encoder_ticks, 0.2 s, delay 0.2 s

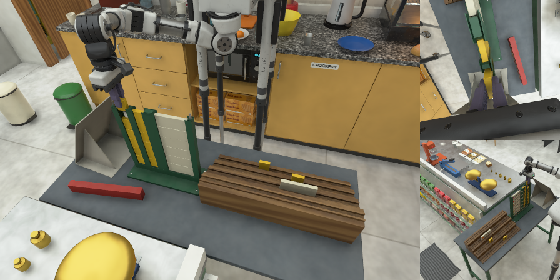R joints 71 106 -74 92 -73 105 -65, 709 -196 335, 0 0 -100, 100 0 0, 11. Torso joints 685. Base. Camera 1222 302 803, -65 -27 -71, -32 95 -6
2857,3253,1211,3093,1219,3246,1314,11,685,0,0,2048

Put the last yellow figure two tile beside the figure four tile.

2860,3243,1204,3106,1211,3236,1318,0,685,0,0,2048
